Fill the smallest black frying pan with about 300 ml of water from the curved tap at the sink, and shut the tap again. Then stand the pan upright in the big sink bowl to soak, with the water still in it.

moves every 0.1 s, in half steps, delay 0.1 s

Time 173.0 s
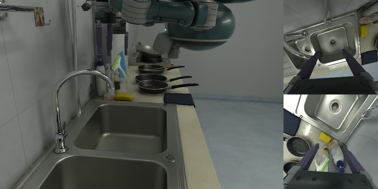C521 R470554537500600499406500466080e509508575 L465539470499600502528498596080e496499427

hold
R500494500 L500494500
R500482500e500482500 L500480500e500482500
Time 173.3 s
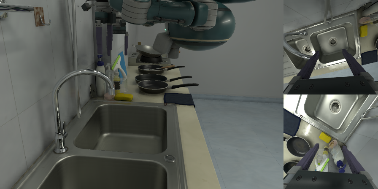C521 R470554537500600499406500466080e509508575 L465539470499600502528498596080e496499427

R500464500e500464500 L500464500e500464500
R500448500e500450500 L500450500e500450500
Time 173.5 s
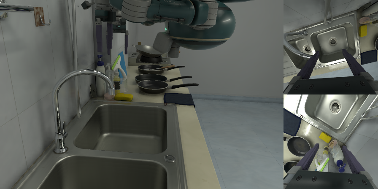C521 R470552537500600499406500466080e509507575 L465536470499600502528498596080e496498427

R500500500e501494502 L500500500e501494497
Re500520500 Le500520500
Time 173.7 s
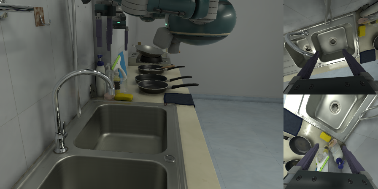C521 R470547537500600499406499466080e509502575 L465531470499600502528498596080e496493427

hold
hold
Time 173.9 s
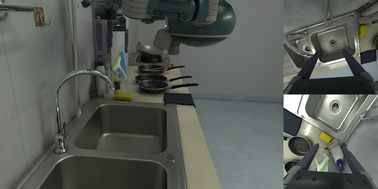C521 R470551537500600499406500466080e509504575 L465536470499600502528498596080e496495427

hold
R501502502500498500500 L500502500500498500460
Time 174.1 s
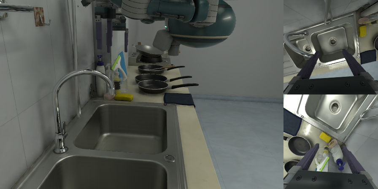C521 R470550537500600499406499466080e509504575 L465535470499600502528498596080e496496427

R503504505503492501500e504496507 L501502497500490500460
R507508512505482501500e504486511 L502504492500480500460
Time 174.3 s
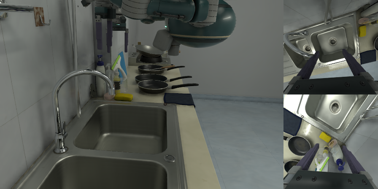C521 R470551537500600499406499465080e509505575 L465535470499600502527498596080e496496427

R514516520508468502500 L504506486500464500500
R520522530510454501500 L505508481500448500500
